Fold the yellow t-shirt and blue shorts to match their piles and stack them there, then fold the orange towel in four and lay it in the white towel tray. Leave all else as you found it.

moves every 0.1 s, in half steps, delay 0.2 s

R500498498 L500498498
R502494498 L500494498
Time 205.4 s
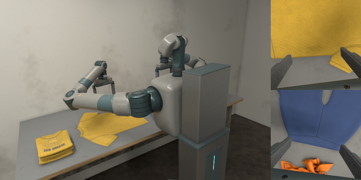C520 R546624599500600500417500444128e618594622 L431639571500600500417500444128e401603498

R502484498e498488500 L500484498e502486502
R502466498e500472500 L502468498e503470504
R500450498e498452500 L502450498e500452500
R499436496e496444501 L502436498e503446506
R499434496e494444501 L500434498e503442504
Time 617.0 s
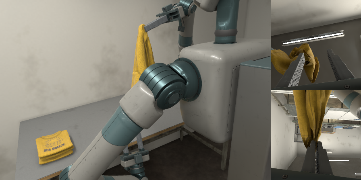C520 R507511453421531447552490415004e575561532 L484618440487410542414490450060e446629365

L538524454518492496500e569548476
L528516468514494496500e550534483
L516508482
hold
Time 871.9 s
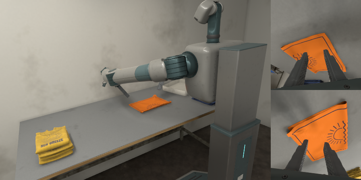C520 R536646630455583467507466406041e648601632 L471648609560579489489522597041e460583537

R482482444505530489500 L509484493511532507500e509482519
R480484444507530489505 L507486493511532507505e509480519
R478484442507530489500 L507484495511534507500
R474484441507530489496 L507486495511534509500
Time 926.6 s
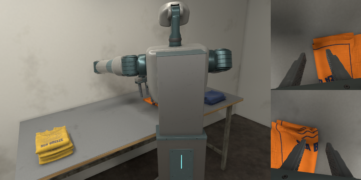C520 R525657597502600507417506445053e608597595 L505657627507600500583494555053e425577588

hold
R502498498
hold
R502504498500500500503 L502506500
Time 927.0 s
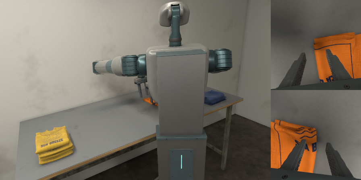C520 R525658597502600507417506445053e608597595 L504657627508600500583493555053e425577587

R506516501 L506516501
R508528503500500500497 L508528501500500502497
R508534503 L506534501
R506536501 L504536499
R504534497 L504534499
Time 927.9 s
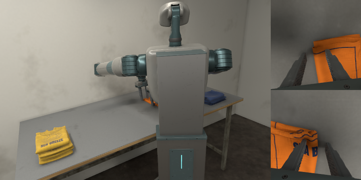C520 R526666598502600507417506445050e609602593 L505666627507600500583494555050e427582588

R502508498500500500495 L502508500500500500495
L502504498
hold
hold
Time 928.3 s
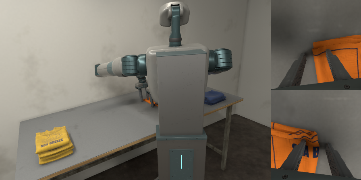C520 R526669598503600507417506445048e609603593 L506669627507600500583494555048e428583588

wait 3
R502502498498500502500
L500502498498500502500
hold
hold
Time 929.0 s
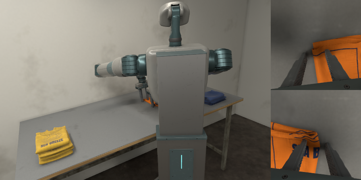C520 R526669598502600507417506445048e609603593 L506669627507600500583494555048e428583588

hold
R504502497500500502494 L504502499500500500494
R506502499500500500488 L506502499500500500488
R508502501 L506502501
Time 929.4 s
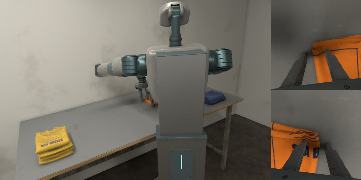C520 R526669598502600506417505445047e609603593 L506669628507600500583494555042e428583588

R506502501500500500494 L506502501500498500495
R508502503 L508502501
R508502503502500500494 L508502501502500498494
R510502503502500498500 L510502503
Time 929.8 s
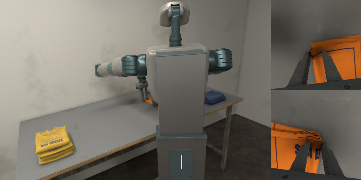C520 R527669599502600507417506445031e610603593 L507669628507600500583494555031e428583589

R510502503502500498493e501492504 L508502503502500498494
R510502503501500496500 L510502503502500498500
R513502504501502496494 L510502503502500498493
R513502504 L511502505501500496500
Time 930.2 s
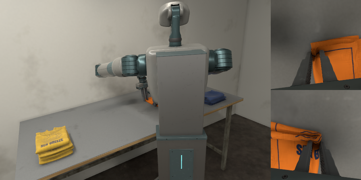C520 R528669599504600508417507445019e610602593 L507669629509600501583492555020e428584589

R513502504502500498492 L513502504501500496492
R513502504502500498500 L513502504502500498492
R515504504 L513500504502500498500
R512504502502500498500
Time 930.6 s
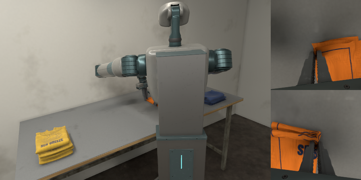C520 R529668600505600509417509445009e611601594 L509669629510599502583490555007e429584589

hold
L504500501
hold
R506502501 L504502501
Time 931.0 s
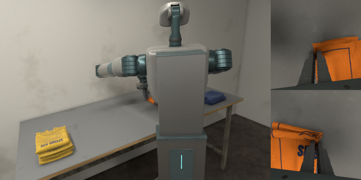C520 R530669600505599509417510445007e611601594 L509669630511599502583490555007e429584589

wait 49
L504500501
R506500499 L504498501
hold
hold
hold
hold
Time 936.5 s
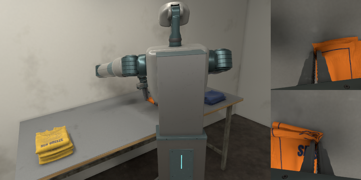C520 R530669601505599509417510445007e611601594 L510669630511599502583490555006e429584589

hold
R504498499 L504498499
R504492499 L504492499
R504486501 L502484502500502500495
R504478501502500498495 L502476502500502498500
R504472499504500497500 L502470500501500496500e494480501
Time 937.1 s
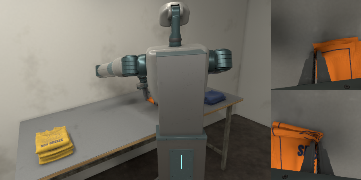C520 R530668601506599509417510445006e611600594 L510668630511599502583489555005e429584589

R504468499506500497500 L504468499501500494500e492480499
R506466499508500497500 L506466499499500492500e492486497
R508466501508500499500 L508464501499502492500
R510466503508498499500 L510466501499502492500
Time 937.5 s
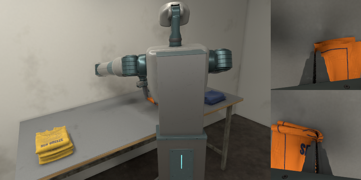C520 R531664601507599511417512445003e611597595 L510664631514599503583487555002e427581589

R508476503 L508476501
L506486499
R502494500502500498500
hold
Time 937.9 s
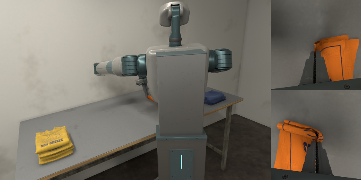C520 R532659602507599515418515445003e611595596 L511659631518598502583484554002e426580588

R502498498
hold
hold
hold
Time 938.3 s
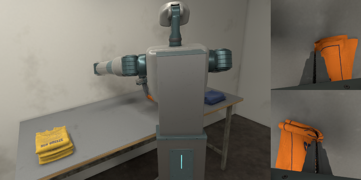C520 R532659602508598516418516445003e611595596 L511659631518598502582484554002e426580588

R504498497
hold
R504498497
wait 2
R502504498 L500504498
R499508496 L500510498
R497514496 L497516496
R495516495 L497520496502500500500
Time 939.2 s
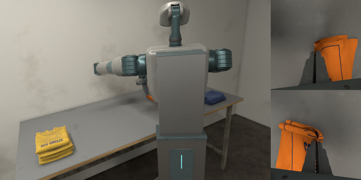C520 R532659602508598516418516445003e611595596 L511659631518598502583484554002e426580588

R495518495502500500500 L495524495504500499500
R493520493502500498500 L495524495
R495518495 L497522494
R495514495 L497518496502498500514
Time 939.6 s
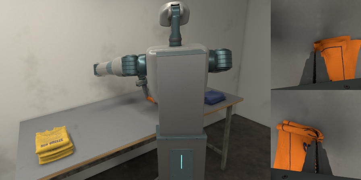C520 R531662601509598516418516445003e610597595 L511663631518598503582483554002e426582587

R499508496 L497510496500498502500
L497502496497500506515
L497496496495500511500
L496490499498500512518
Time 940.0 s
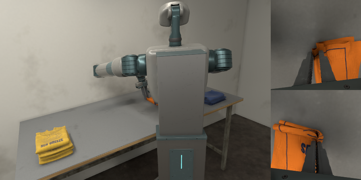C520 R530665601510598516418517445003e609598595 L510666630518598504582483555030e426583587

L496484501498500512500
L494478503498500514516
L495474507500498512500
L495476511501498510500
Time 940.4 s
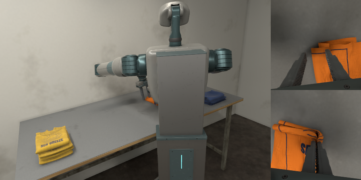C520 R530665601509598516418517445003e609598595 L509664631511599502583490555063e429581589

L497482508
L499490504501500504500
hold
hold
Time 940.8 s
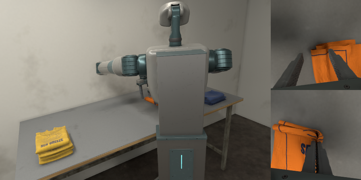C520 R530665601509598516418517445003e609598595 L508661632506600502583494555066e430579591

hold
L510496499500500502500
L518494500499500504500
L526492500497500506500
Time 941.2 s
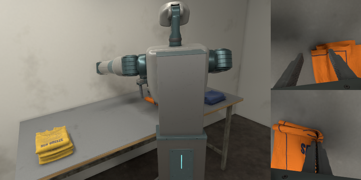C520 R530665601509598516418517445003e609598595 L508661632505600502583495555066e431579591

L533490502497500506500
L539490503497500508500
L541492504495500511500
L546492508495500511500e567490535
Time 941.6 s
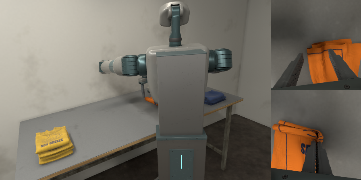C520 R530665601509598516418517445003e609598595 L513660633502600500583499555066e437579595

L548494512495500511500
L551494515495500511500
L551498519494500513500
L552500523494500513500
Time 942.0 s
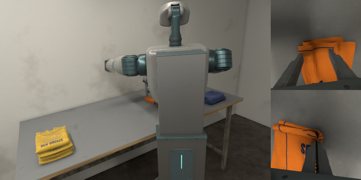C520 R530665601509598516418517445003e608598595 L520659635495600497583506555066e448577601

L550502525494500513500
L543504522493500511500
L535506517493500509500
L526512511495500509500
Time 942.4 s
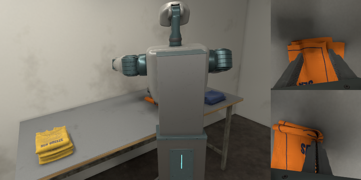C520 R530665601509598516418517445003e608598595 L528660639488599492582514555066e462577605

L517518508497502506500
L513524504499502506500
L506524501499500504500
L504518497
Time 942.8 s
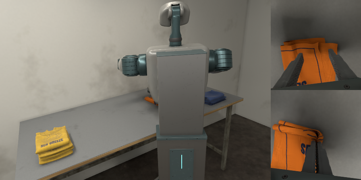C520 R530665601509598516418517445003e608598595 L532663641484598489582519554066e470579607

L502508498
hold
hold
L502502498
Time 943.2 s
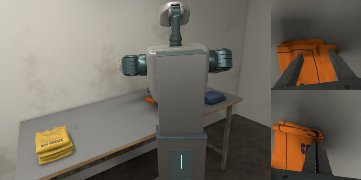C520 R530665601509598516418517445003e608598595 L532665641483598489582521554066e472581607

L502506498
L502510500
L500508500
hold
hold
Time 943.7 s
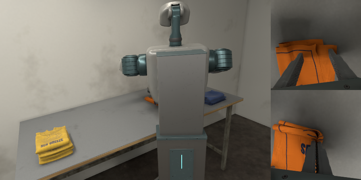C520 R530665601509598516418517445003e608598595 L532667642483598489582521554066e473581607

L502500498
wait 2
L497500496
L495500495
L489500493
L485500492
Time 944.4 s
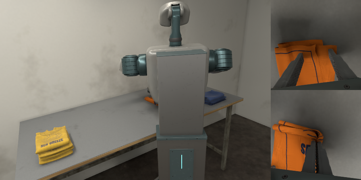C520 R530665601509598516418517445003e608598595 L532667642483598489582520554066e472582607

L483500492
L483500492
L485500492
L485498492
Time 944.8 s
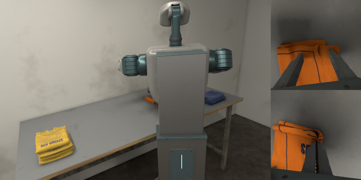C520 R531665601509598516418517445003e609598595 L530667641483598489582520554066e469582606

L485498492
L483498492
L485498494
L489498493
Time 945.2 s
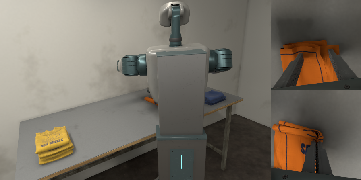C520 R531665601509598516418517445003e609598595 L528667640483598489582520554066e467582606

L493494495
L497486496
L500476498502500500500e501484504
L502466500502500498500
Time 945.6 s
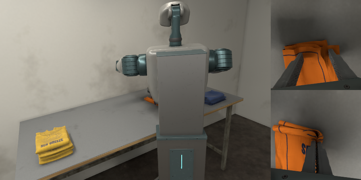C520 R530665601509598516418517445003e608598595 L526667639483598489582520554066e465581605

L498460498503500495500
L495460497505500493500
L495472497
L498484498501500496500
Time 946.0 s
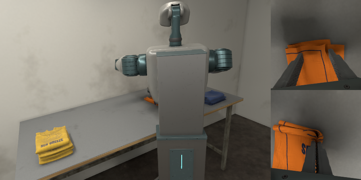C520 R530665601509598516418517445003e608598595 L525661639485598490582518554066e462577605

hold
L502496498
hold
hold
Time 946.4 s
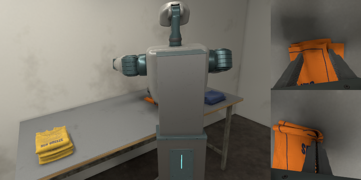C520 R530665601509598516418517445003e608598595 L525659639487599491582516555066e460577605

L494496497502500498500
L487494496504500497505
L479494493505500495500
L472494490505500493500
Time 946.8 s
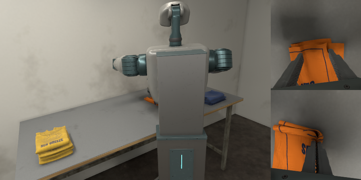C520 R530665601509598516418517445003e608598595 L524659639488599492582515555071e458577604

L468494488505500491500
L464496487507500489500
L464496485507500489500
L461498481509500489500
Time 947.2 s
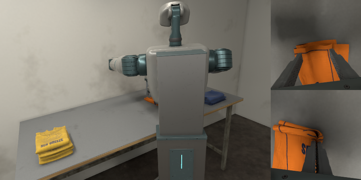C520 R530665601509598516418517445003e608598595 L519658638493600495583509555071e450577601

L461504477509500489500
L460510475508500487500
L469518478507500489500
L478522485505500491500
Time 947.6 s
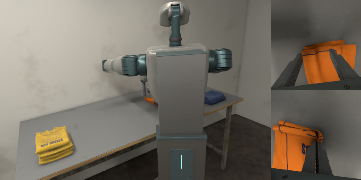C520 R530665601509598516418517445003e609598595 L512659635499600500583500555071e438578596

L488526489503500494500
L493530493e489510491
L497528496e497512496
L500524498e504514499
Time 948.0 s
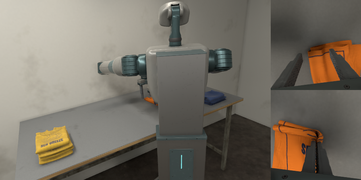C520 R530665601509598516418517445003e609598595 L509663633504600503583495555071e432580592

L502516498e504512499
Le504504501
hold
hold
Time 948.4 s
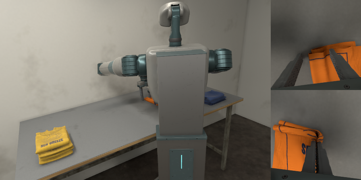C520 R530665601509598516418517445003e609598595 L509667633504600503583495555071e432581592

hold
L502502498
L502508498
L502512498
L502510498
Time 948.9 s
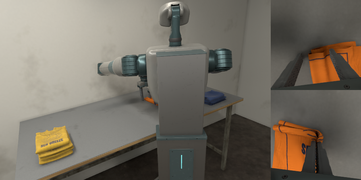C520 R530665601509598516418517445003e609598595 L509668633504600503583495555071e432582592

hold
hold
hold
L504500499502500500495
L506502501502500500488
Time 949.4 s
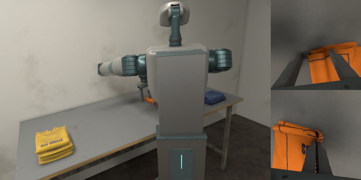C520 R530665601509598516418517445003e609598595 L509669633504600503583495555071e433582592

L508502503
L509502505500500500493
L511500505500500498500
L511500505500500498493
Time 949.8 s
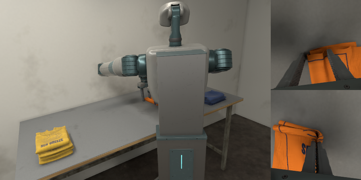C520 R530665601509598516418517445003e609598595 L510669633505600504583494555052e433583592

L511502505502500498500
L510502503502500498492
L511502505
L508500503502500498493
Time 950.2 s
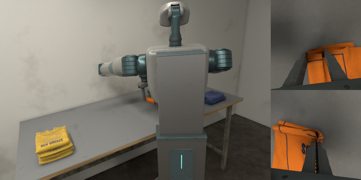C520 R530665601509598516418517445003e609598595 L511669634506600504583492555037e434583592

L511500505
L508502503504500497500
L508502503
hold
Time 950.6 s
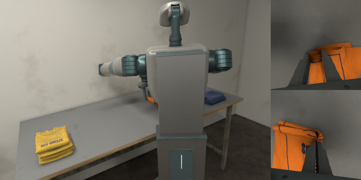C520 R530665601509598516418517445003e609598595 L512669635508600505583491555029e434583592

hold
L504500499500500500504
hold
hold
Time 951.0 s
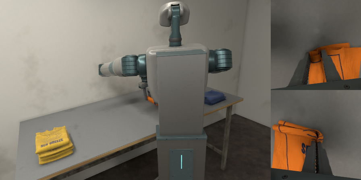C520 R530665601509598516418517445003e609598595 L513669635508599506583490555029e434584592

L502500498500500500497
hold
hold
hold
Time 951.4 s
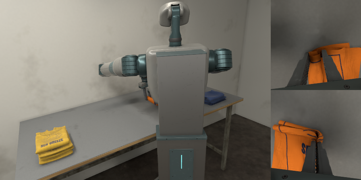C520 R530665601509598516418517445003e609598595 L513669636509599506583490555030e434584592

L504502499502500500492
L506502501502500498490
L508502501503500495494
L508502503503500495490
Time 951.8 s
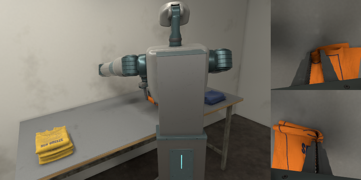C520 R530665601509598516418517445003e609598595 L514669636509599506583489555021e434584592

L508502503503500495500
L508502503501500496495
L508502503
L510502503502500498500
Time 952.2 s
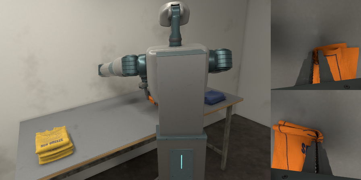C520 R530665601509598516418517445003e609598595 L514669636512599508582486555009e433584592

L508500503
hold
L506498501502500498500
hold
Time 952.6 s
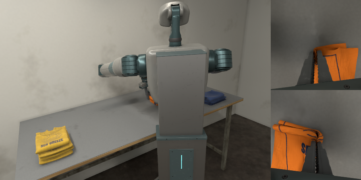C520 R530665601509598516418517445003e609598595 L515669637513599508582485555008e434584592

L502498500
hold
hold
R502494498 L502490500500500498500
